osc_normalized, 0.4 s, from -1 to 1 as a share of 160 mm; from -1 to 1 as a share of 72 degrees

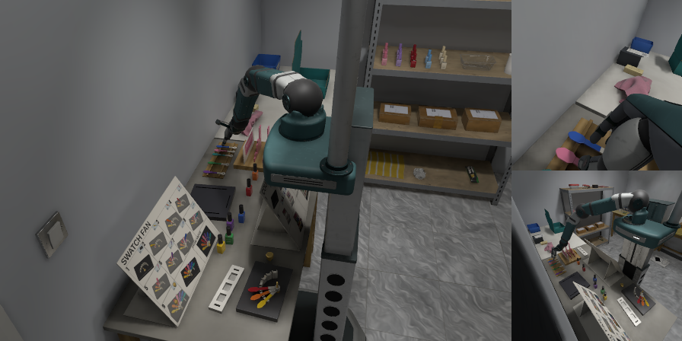R 496 -536 71, 45 8 -89, 6 -100 -6, 11, tips 15 28 124, 16 64 125, 6 44 74. Base. Camera -74 1110 1193, 20 -77 -60, -97 -23 -3

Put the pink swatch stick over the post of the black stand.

[0.012, 0.013, -0.223, 0.000, -0.006, -0.001, 0.78, 0.000, 0.000, 0.000, 0.000, 0.000, 0.000, 0.000, 0.000, 0.000, 0.000, 0.000, 0.000]
